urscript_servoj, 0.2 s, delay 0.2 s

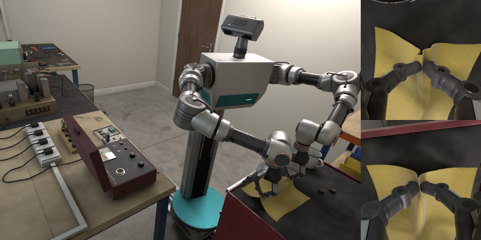R joints 89 32 -99 83 -91 79 36, 592 -159 1017, 4 1 -100, -97 -25 -4, 0, tips 0 -11 143, 23 79 145, 0 6 144, -23 78 145. L joints 104 13 -122 85 -74 63 79, 542 39 1017, 3 1 -100, 97 25 4, 0, tips 0 11 144, 23 -78 145, 0 -6 144, -23 -88 141. Torso joints 800. Base. Camera 1052 -792 1682, -78 39 -48, 39 92 11
servoj([1.5473, 0.5626, -1.7199, 1.4416, -1.5914, 1.3769, 0.6319]) # right
rq_move(255) # right
set_thumb([0.000, -0.011, 0.143]) # right
set_index([0.023, 0.079, 0.145]) # right
set_middle([0.000, 0.006, 0.144]) # right
set_ring([-0.023, 0.078, 0.145]) # right
servoj([1.8139, 0.2290, -2.1281, 1.4782, -1.2969, 1.1082, 1.3804]) # left
rq_move(255) # left
set_thumb([0.000, 0.011, 0.144]) # left
set_index([0.023, -0.078, 0.145]) # left
set_middle([0.000, -0.006, 0.144]) # left
set_ring([-0.023, -0.088, 0.141]) # left
set_torso([0.800])
set_base([0.000, 0.000, 0.0000])

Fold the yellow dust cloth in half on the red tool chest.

servoj([1.6605, 0.5749, -1.6961, 1.4668, -1.5088, 1.4737, 0.6337]) # right
set_thumb([0.000, -0.005, 0.141]) # right
set_middle([0.000, -0.001, 0.140]) # right
set_ring([-0.023, 0.077, 0.145]) # right
servoj([1.9169, 0.2592, -2.0651, 1.5052, -1.2239, 1.2136, 1.3601]) # left
set_thumb([0.000, 0.005, 0.141]) # left
set_index([0.023, -0.078, 0.144]) # left
set_middle([0.000, 0.003, 0.140]) # left
set_ring([-0.023, -0.089, 0.140]) # left
set_torso([0.797])
set_base([0.000, 0.000, 0.0002])
